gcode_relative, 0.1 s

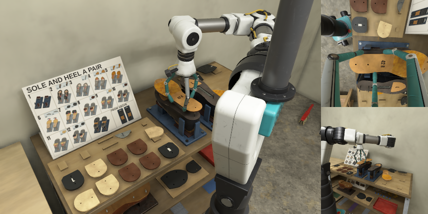R 325 -260 167, 3 -2 -100, 67 -75 3, 80, tips 0 -45 199, 37 16 199, -46 29 200. Base. Camera -67 510 823, 42 -66 -62, -84 -54 0

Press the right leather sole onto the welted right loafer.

G91 G1 X-0.1 Y0.1 Z-1.5 A0.0 B0.0 C0.0 S65.3
